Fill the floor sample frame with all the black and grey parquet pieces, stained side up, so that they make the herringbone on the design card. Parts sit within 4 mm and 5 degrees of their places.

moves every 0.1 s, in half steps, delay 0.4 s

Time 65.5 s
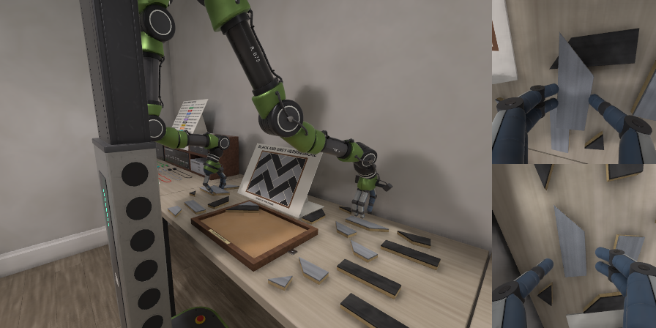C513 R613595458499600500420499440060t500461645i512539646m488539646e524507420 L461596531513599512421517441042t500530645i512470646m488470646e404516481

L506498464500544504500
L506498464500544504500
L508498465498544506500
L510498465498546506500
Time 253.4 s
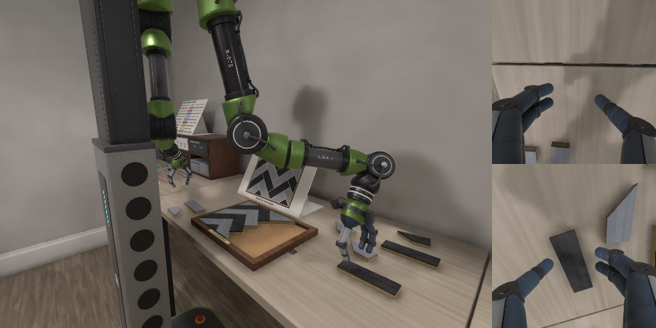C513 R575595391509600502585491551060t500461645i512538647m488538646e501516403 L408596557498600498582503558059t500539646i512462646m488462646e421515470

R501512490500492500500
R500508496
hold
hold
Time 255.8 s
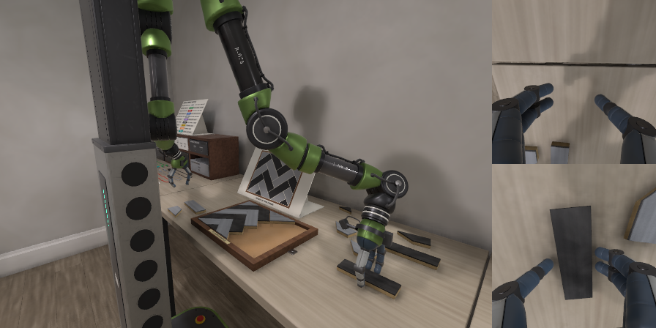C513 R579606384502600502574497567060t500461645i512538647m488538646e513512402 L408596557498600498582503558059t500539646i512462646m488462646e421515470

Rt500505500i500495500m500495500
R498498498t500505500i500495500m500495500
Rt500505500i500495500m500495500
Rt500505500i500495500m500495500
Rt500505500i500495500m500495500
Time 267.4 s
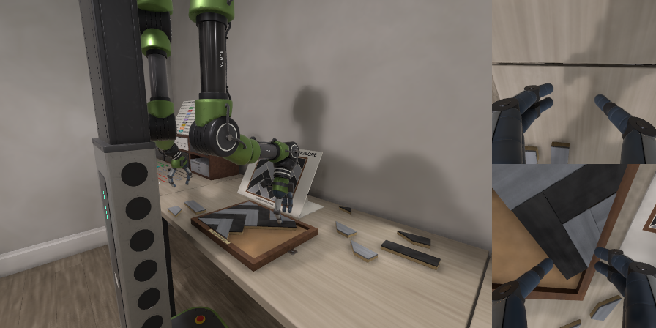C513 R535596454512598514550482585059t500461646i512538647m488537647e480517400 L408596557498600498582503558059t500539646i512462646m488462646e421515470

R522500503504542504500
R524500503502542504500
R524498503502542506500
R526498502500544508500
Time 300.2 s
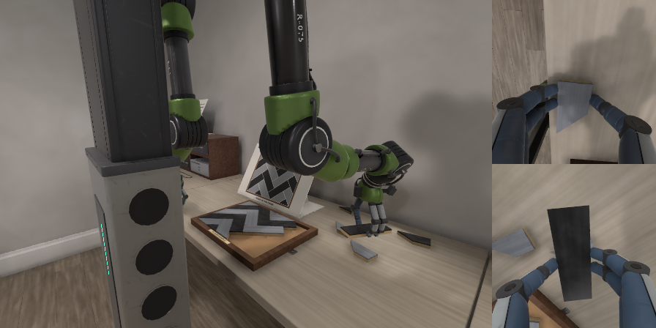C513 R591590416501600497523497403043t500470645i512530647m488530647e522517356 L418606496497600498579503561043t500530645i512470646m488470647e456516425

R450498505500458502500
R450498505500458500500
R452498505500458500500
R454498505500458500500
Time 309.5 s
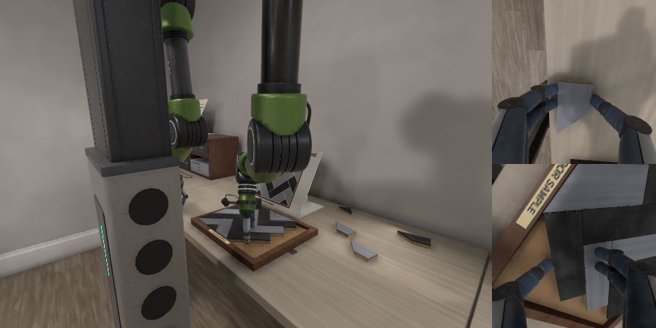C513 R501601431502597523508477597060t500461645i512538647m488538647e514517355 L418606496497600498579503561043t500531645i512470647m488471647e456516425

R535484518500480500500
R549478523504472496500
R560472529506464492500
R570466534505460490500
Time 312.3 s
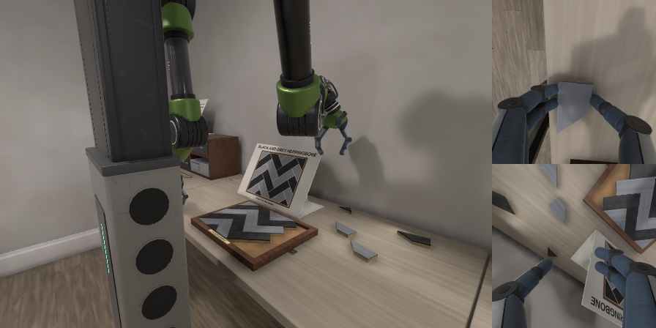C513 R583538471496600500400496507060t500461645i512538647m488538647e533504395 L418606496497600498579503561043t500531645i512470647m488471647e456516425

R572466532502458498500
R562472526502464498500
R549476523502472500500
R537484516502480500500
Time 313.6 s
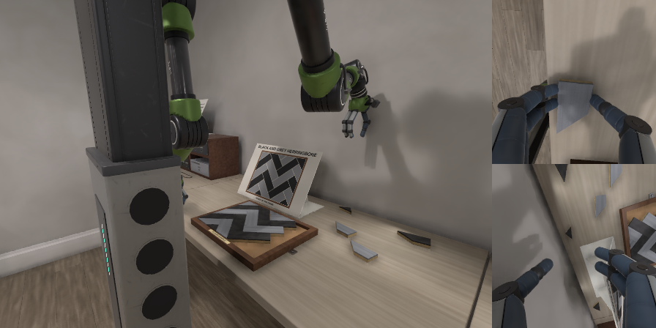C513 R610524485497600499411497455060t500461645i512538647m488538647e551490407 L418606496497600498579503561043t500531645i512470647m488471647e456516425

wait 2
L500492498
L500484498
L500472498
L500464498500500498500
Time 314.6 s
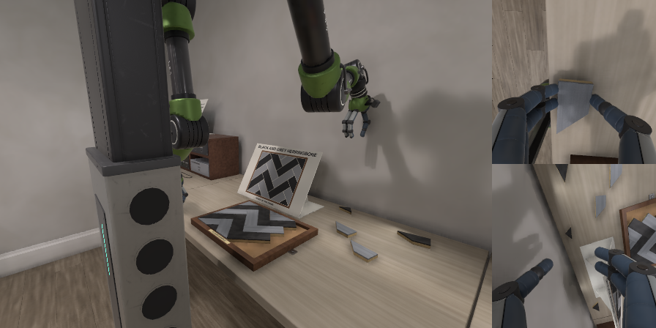C513 R610524485497600499411497454060t500461645i512538647m488538647e551490407 L418604496497600498579503561043t500531645i512470647m488471647e456516424

L566486498500528500500
L578494497500534500500
L586498495500538500500
L588498493500542498500
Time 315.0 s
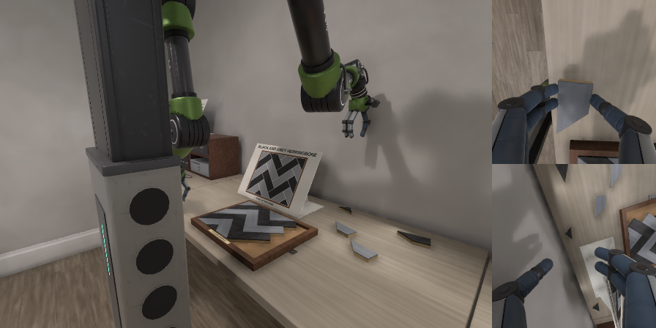C513 R610524485497600499411497454060t500461645i512538647m488538647e551490407 L422596496498600498582503557043t500531645i512470647m488471647e458515422

L587498489502542498500
L589498485502544498500
L587498479500542498500
L585498477500542498500
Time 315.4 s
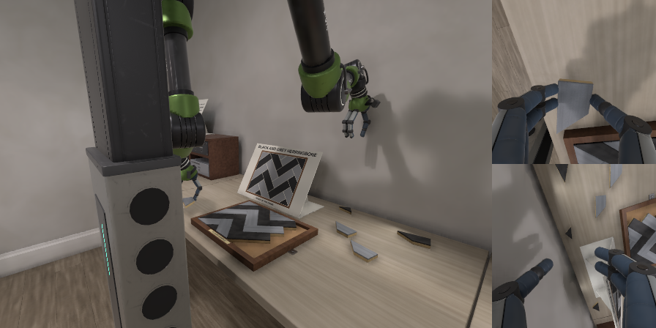C513 R610524485497600499411497454060t500461645i512538647m488538647e551490407 L436595496496600498592504538043t500531645i512470647m488471647e456514416

L581498475500542498500
L577498473500544498500
L572500472500544498500
L568500468500542498500
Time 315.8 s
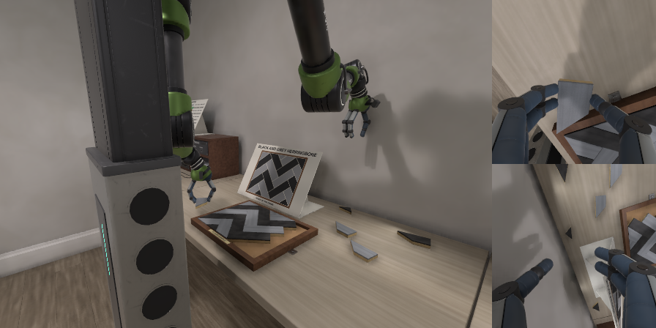C513 R610524485497600499411497454060t500461645i512538647m488538647e551490407 L451595493496600499599504513043t500531645i512470647m488471647e451513411

L566500462500542498500
L562498456500542498500
L557498453500544498500
L555498451500544498500
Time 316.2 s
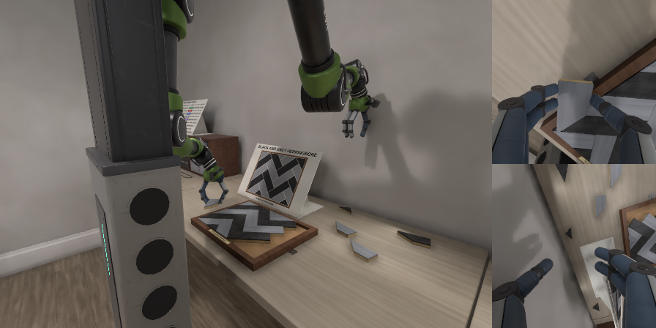C513 R610524485497600499411497454060t500461645i512538647m488538647e551490407 L465595489496600501599504486043t500531645i512470647m488471647e444513409

L553498449500544498500
L551498445500542498500
L547498443498542498500
L545498441498542498500
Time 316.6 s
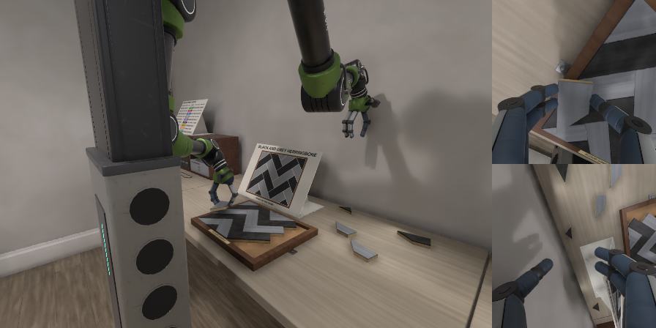C513 R610524485497600499411497454060t500461645i512538647m488538647e551490407 L475595483496600501593504464043t500531645i512470647m488471647e437512409

L542500439498542498500
L540500435500542498500
L538500432500544500500
L534500428502544500500
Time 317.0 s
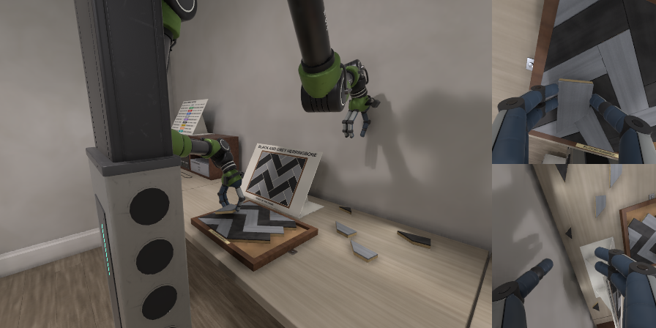C513 R610524485497600499411497454060t500461645i512538647m488538647e551490407 L485595472497600502578504438043t500531645i512471647m488471647e430512411

L530498424504542502500
L525498420506542502500
L523498416508542504500
L521500411508544504500
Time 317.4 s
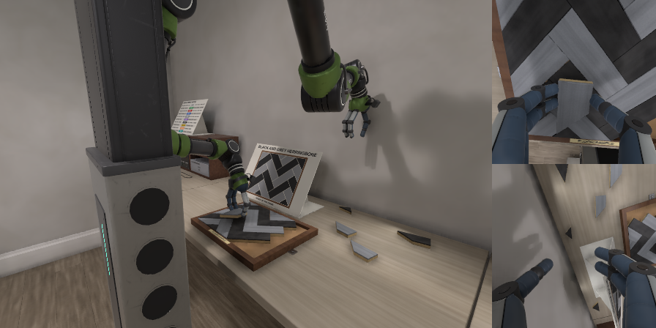C513 R610524485497600499411497454060t500461645i512538647m488538647e551490407 L492595461498600503559504419043t500531645i512471647m488471647e424512416

L517500407510542503500
L512500405512542503500
L510500405514540501500
L509502407512540501500
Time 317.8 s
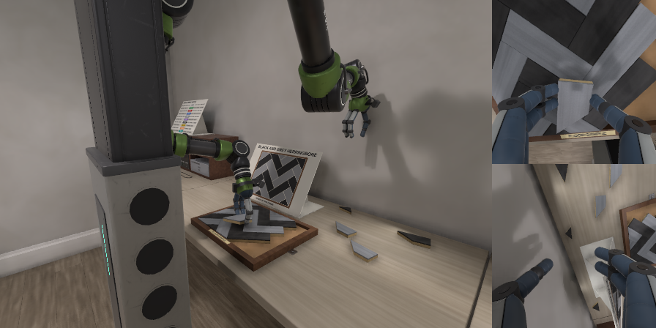C513 R610524485497600499411497454060t500461645i512538647m488538647e551490407 L497595447497600509535509407043t500531645i512471647m488471647e418512423

L505502418510534501500
L502504430508528500500
L501504448506520500500
L500504462504514500500
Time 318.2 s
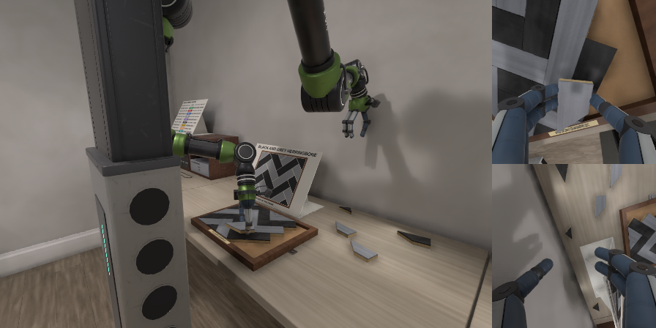C513 R610524485497600499411497454060t500461645i512538647m488538647e551490407 L500595431499598518510518402043t500531645i512471647m488471646e416512436

L501502478502508500500
hold
hold
hold
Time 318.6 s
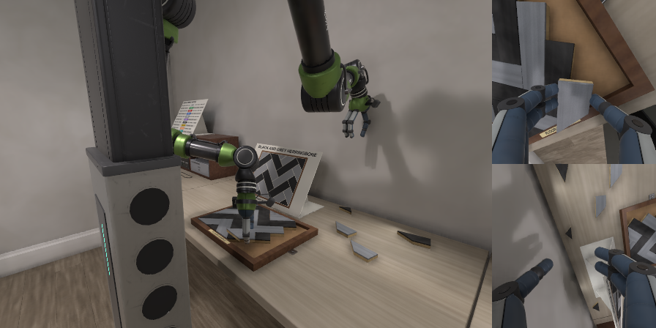C513 R610524485497600499411497454060t500461645i512538647m488538647e551490407 L500596419502597523494523403043t500531645i512471647m488471646e420513444

L500506498
L500510498498500500500
L500518498
L500522498
L500522498
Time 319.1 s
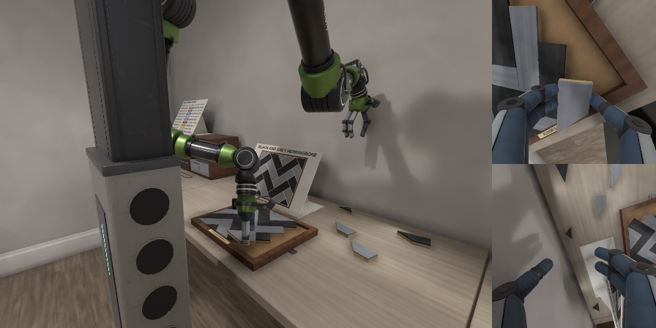C513 R610524485497600499411497454060t500461645i512538647m488538647e551490407 L500597418502597524491524403043t500531645i512471647m488471646e421514444

L502516498
hold
L500504498
hold
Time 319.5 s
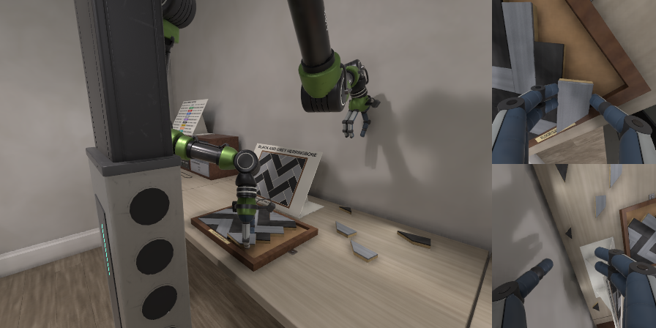C513 R610524485497600499411497454060t500461645i512538647m488538647e551490407 L501599418502597523491523403043t500531645i512471647m488471646e422514444

hold
Li500508497
hold
L496498500
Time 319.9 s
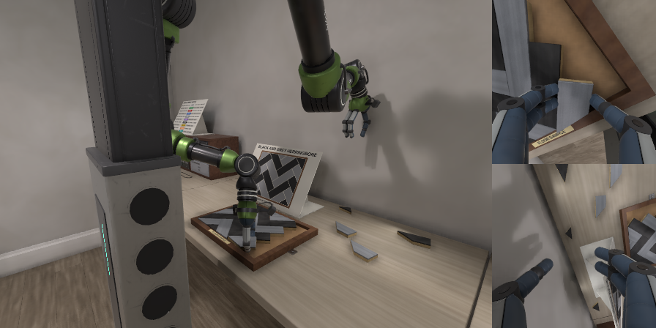C513 R610524485497600499411497454060t500461645i512538647m488538647e551490407 L501602418502597523491523403043t500531645i512471647m488471646e423514444

L494498500
hold
hold
hold
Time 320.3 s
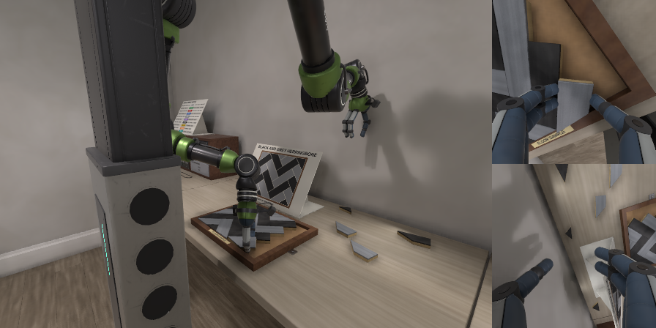C513 R610524485497600499411497454060t500461645i512538647m488538647e551490407 L501602418502597523491523403042t500531645i512471646m488471646e423514444

Lt500494499i500505499m500505499
Lt500498500i500502500m500502500
Lt500501500i500499500m500499500
Lt500502500i500498500m500498500
Lt500503500i500497500m500496500
Li500497500
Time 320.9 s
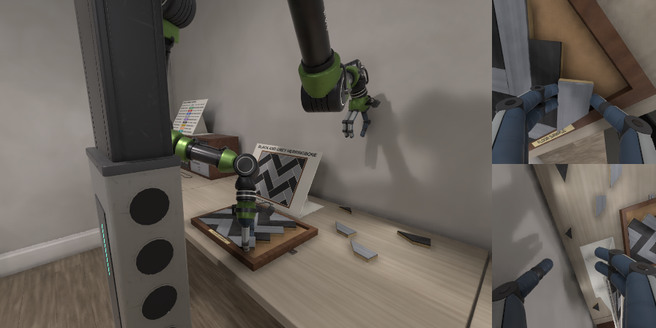C513 R610524485497600499411497454060t500461645i512538647m488538647e551490407 L500602418502597523491523403043t500531645i512471646m488471646e422514444

Lt500502500m500497500
hold
Li500499501
hold
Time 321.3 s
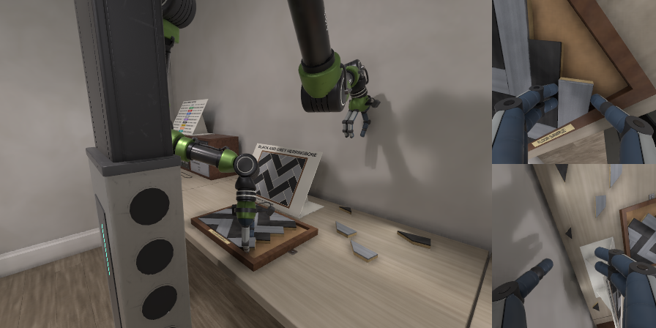C513 R610524485497600499411497454060t500461645i512538647m488538647e551490407 L500602418502597523491523403047t500533646i512469646m488469647e422514444

hold
L498494500
L498486500
L500474502
L500462502
L499450510496498500500i500499500
L497438520490494501500
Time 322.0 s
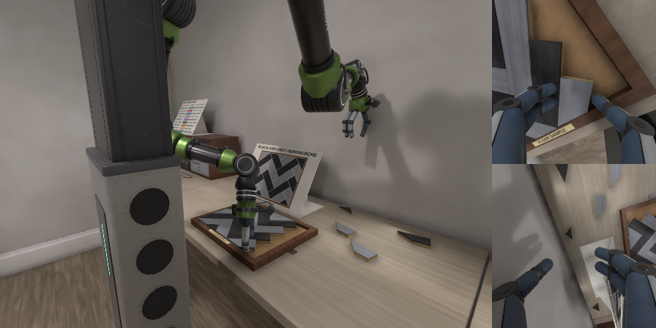C513 R610524485497600499411497454060t500461645i512538647m488538647e551490407 L500601418502597523491523403052t500535646i512466647m488466647e422514444

L500432536486486501500
L503432554484480499500
L504434574486474499500
L505434592486470499500
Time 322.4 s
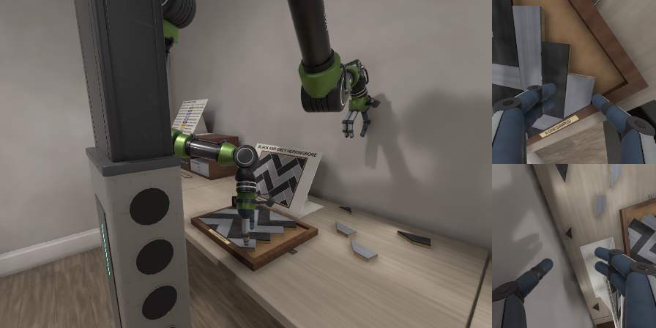C513 R610524485497600499411497454060t500461645i512538647m488538647e551490407 L500594419502598521492521403052t500535646i512466647m488466647e420513444

L506434604486464501500
L507434610486462501500
L507434612492460500500
L505434612496460500500
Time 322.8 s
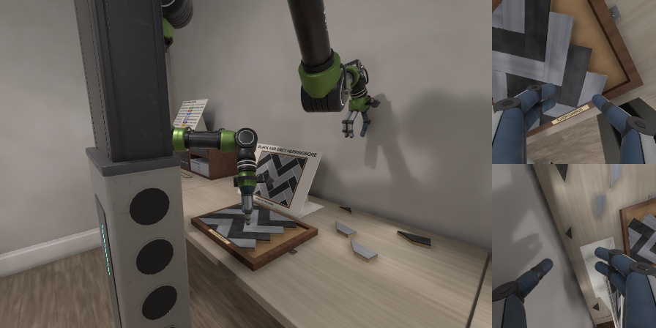C513 R610524485497600499411497454060t500461645i512538647m488538647e551490407 L501584427501599512502512401052t500535646i512465647m488466647e415512437

L503432612500460502500
L501430612502460502500
L503430612506460500500
L505430612508460496500
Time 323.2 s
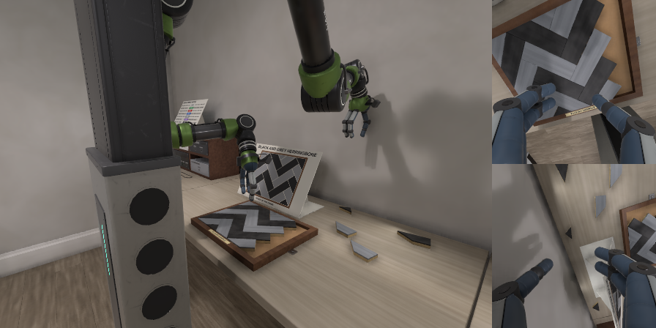C513 R610524485497600499411497454060t500461645i512538647m488538647e551490407 L502570449500600503528503404052t500535646i512465647m488466647e419513425

L507432610510460495500
L507432610510460493500
L504432608510462493500
L505430610510462493500
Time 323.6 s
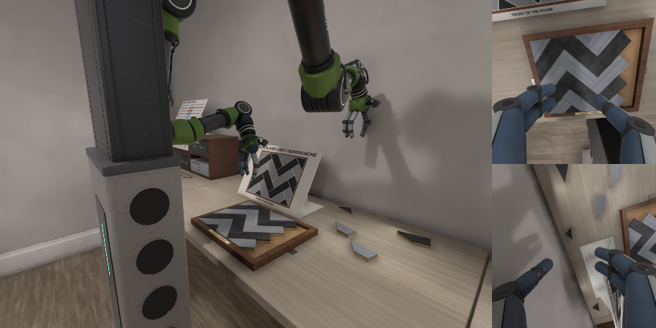C513 R610524485497600499411497454060t500461645i512538647m488538647e551490407 L503558469499600503550503414052t500535646i512465647m488466647e430515424

L505432610510460495500
L505432610508460496500
L503434610504460496500
L503434612502462496500
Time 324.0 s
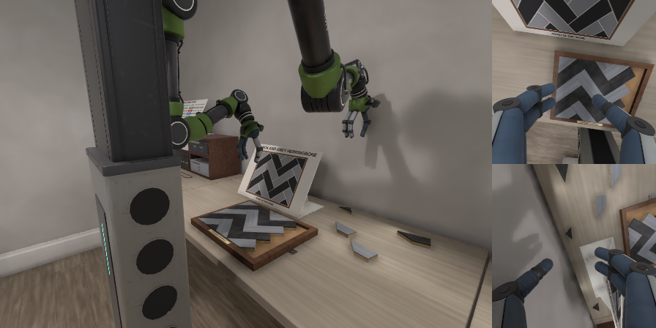C513 R610524485497600499411497454060t500461645i512538647m488538647e551490407 L504546489502600508570504428052t500535646i512465647m488466647e440517430

L505432614500460498500
L507434614496460500500
L507452612494460500500
L507474610492462502500
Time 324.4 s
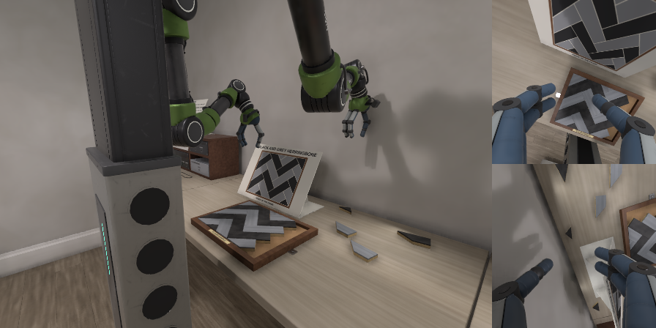C513 R610524485497600499411497454060t500461645i512538647m488538647e551490407 L505534509503599512585504448052t500535646i512465647m488466647e449517442

L505492610490462503500
L503496612490460503500
L503498612492460502500
L503498614494460502500
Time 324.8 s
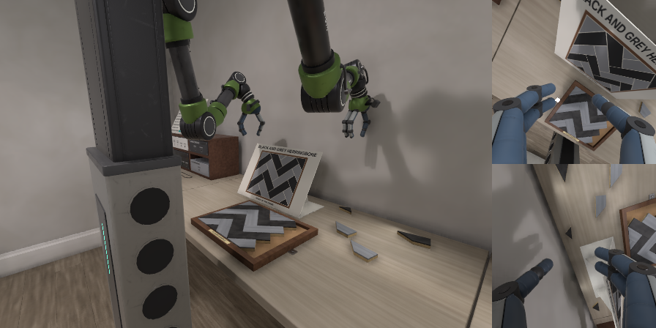C513 R610524485497600499411497454060t500461645i512538647m488538647e551490407 L506525527501600509594502467052t500535646i512465647m488466647e457513461

L503498612496462502500
L501496612500460500500
L501496610502460500500
L503498610504460500500
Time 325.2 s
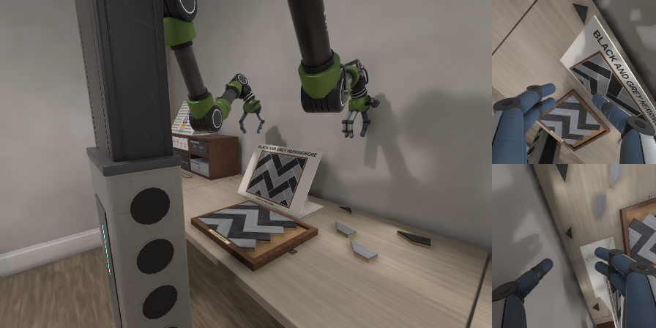C513 R610524485497600499411497454060t500461645i512538647m488538647e551490407 L507524550497600501600503494052t500535646i512465647m488466647e461507476

L505498610504462500500
L504498608504462500500
L504498606502462500500
L504496600502464500500
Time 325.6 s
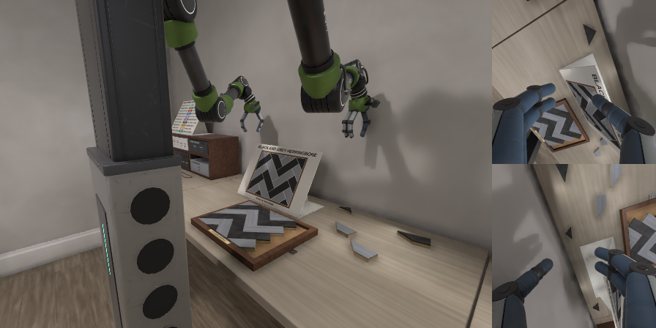C513 R610524485497600499411497454060t500461645i512538647m488538647e551490407 L507524571497600499598504518052t500535646i512465647m488466647e464499490

L505496586504468500500
L504496570504474500500
L503498550504482500500
L502498532502488500500
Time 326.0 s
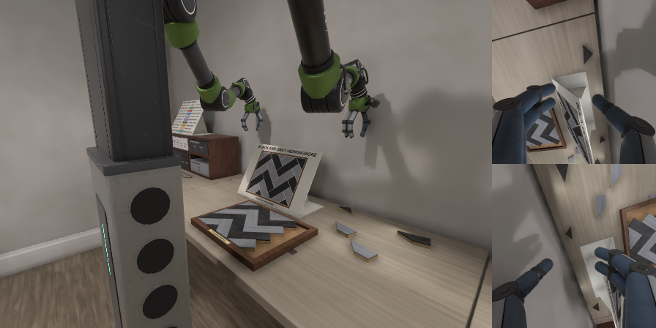C513 R610524485497600499411497454060t500461645i512538647m488538647e551490407 L508524588497600498592504538052t500535646i512465647m488466647e467488502

L501498514
L500498504502496500500
hold
hold
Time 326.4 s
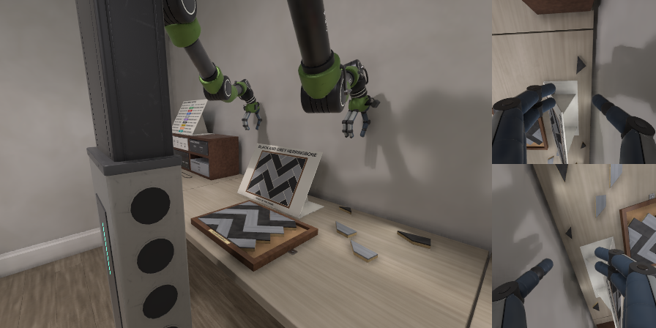C513 R610524485497600499411497454060t500461645i512538647m488538647e551490407 L509524604497600498584503554052t500535646i512465647m488466647e469476512

hold
hold
hold
L500494494
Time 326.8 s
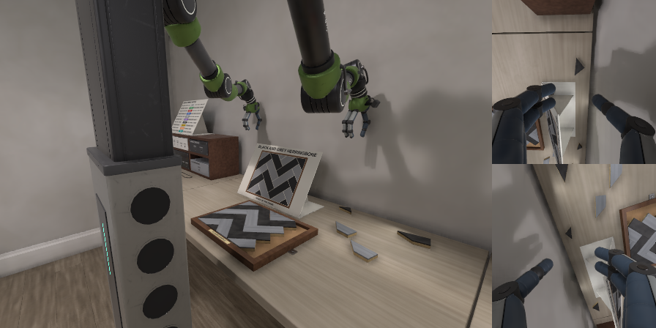C513 R610524485497600499411497454060t500461645i512538647m488538647e551490407 L509524605497600498583503556052t500535646i512465647m488466647e469473513

hold
hold
L500496494
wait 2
L500498496
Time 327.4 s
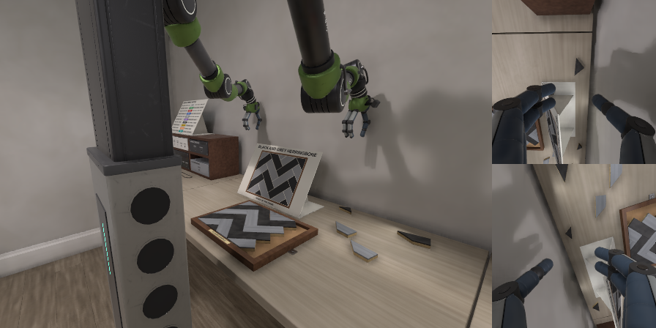C513 R610524485497600499411497454060t500461645i512538647m488538647e551490407 L509524605497600499583503556052t500535646i512465647m488466647e469474513

R500502496 L500502496
R500510496e502508504 L500508496e504504504
R498522496e502518504 L500518496e502516504
R498532496e502530506 L500530496e502528504
R500540498e502538504 L500538496e502536504
R500548498e502544504 L500548496e502542504
R500558496e502548502 L500556496e502546504
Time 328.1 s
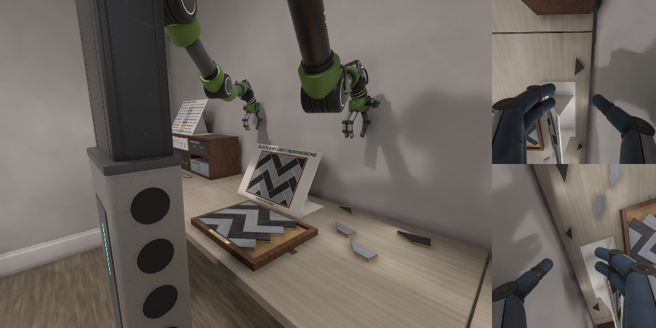C513 R610524485497600499411497454060t500461645i512538647m488538647e551491407 L509524605497600498583503556052t500535646i512465647m488466647e469474513

R500560496e500548502 L500558496e502546504
R500556496e502548502 L500554496e502544504
R500552496e502546504 L500552496e502544504
R500546496e502546504 L498546494e502544504
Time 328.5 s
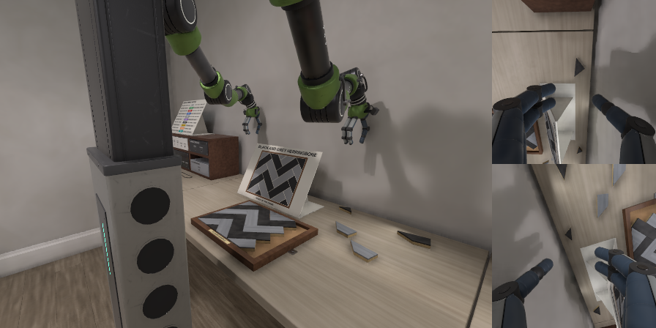C513 R610532485497600499411497454060t500461645i512538647m488538647e551498407 L509532605497600499583503556052t500535646i512465647m488466647e469481513

R500548496e502546504 L498546494e502544504
R500548496e502546504 L498546496e502544504
R498548496e502546504 L500546496e502544504
R498550496e502546504 L500548496e502542504
